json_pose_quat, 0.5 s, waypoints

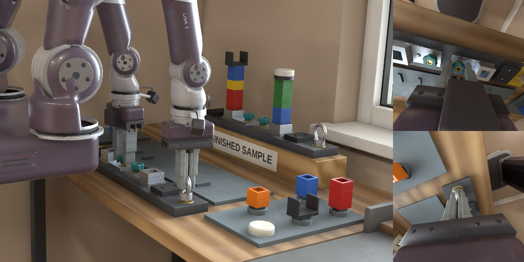R 300 -218 61, 0 0 -100, -98 20 0, 8. L 304 48 49, 0 0 -100, -5 100 0, 31. Base. Camera -398 -1258 448, 56 80 -22, 83 -56 4
{"right": {"position": [0.300, -0.218, 0.061], "rotation": [0.001, 0.633, -0.774, -0.001], "gripper": 0.008}, "left": {"position": [0.304, 0.048, 0.049], "rotation": [0.001, 0.025, -1.000, 0.000], "gripper": 0.031}, "base": [0.000, 0.000, 0.000]}

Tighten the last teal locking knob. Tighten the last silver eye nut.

{"right": {"position": [0.300, -0.220, 0.060], "rotation": [0.001, 0.133, -0.991, -0.002], "gripper": 0.000}, "left": {"position": [0.305, 0.049, 0.049], "rotation": [-0.001, 0.041, -0.999, -0.003], "gripper": 0.042}}
